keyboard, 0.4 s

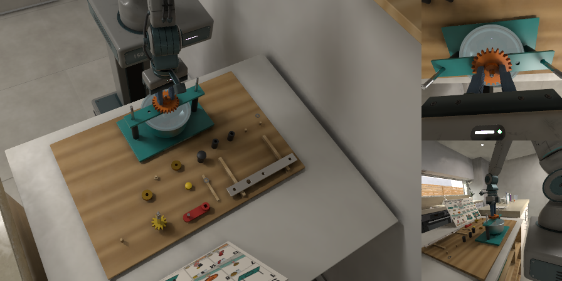R -44 792 581, 0 100 0, -84 0 -55, 27. Base. Camera 954, 9 87 49, 99 -11 0

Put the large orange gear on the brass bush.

> z11
